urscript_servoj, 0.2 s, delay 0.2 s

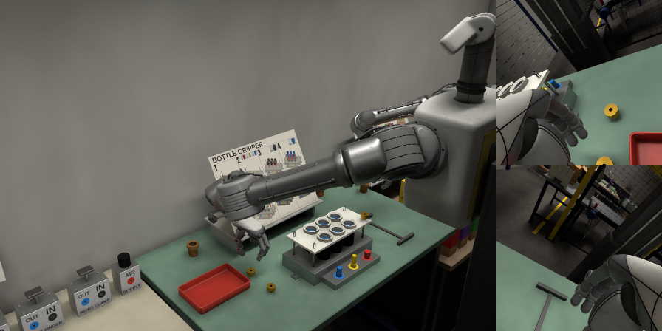R joints 52 63 -66 109 107 -94 -115, 462 -306 191, 0 0 -100, -98 18 0, 37, tips 14 24 134, 26 77 135, 6 77 136, -11 43 71. L joints 52 46 -69 78 107 -83 -112, 553 262 85, 0 0 -100, 82 57 0, 41, tips 14 -22 134, 26 -79 136, 7 -79 135, -11 -44 71. Torso joints 914. Base. Camera -432 1122 1016, 69 -59 -42, -66 -75 -1
servoj([0.9059, 1.0943, -1.1533, 1.9102, 1.8689, -1.6463, -2.0023]) # right
rq_move(165) # right
set_thumb([0.014, 0.024, 0.134]) # right
set_index([0.026, 0.077, 0.135]) # right
set_middle([0.006, 0.077, 0.136]) # right
set_ring([-0.011, 0.043, 0.071]) # right
servoj([0.9104, 0.8041, -1.2085, 1.3601, 1.8679, -1.4514, -1.9496]) # left
rq_move(154) # left
set_thumb([0.014, -0.022, 0.134]) # left
set_index([0.026, -0.079, 0.136]) # left
set_middle([0.007, -0.079, 0.135]) # left
set_ring([-0.011, -0.044, 0.071]) # left
set_torso([0.914])
set_base([0.000, 0.000, 0.0000])

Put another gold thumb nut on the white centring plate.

servoj([0.9062, 1.0935, -1.1534, 1.9083, 1.8691, -1.6469, -2.0032]) # right
rq_move(164) # right
set_thumb([0.015, 0.024, 0.134]) # right
set_middle([0.006, 0.078, 0.136]) # right
servoj([0.8848, 0.7627, -1.2142, 1.2908, 1.8410, -1.4372, -1.9925]) # left
rq_move(153) # left
set_thumb([0.013, -0.021, 0.134]) # left
set_base([0.000, 0.000, -0.0001])
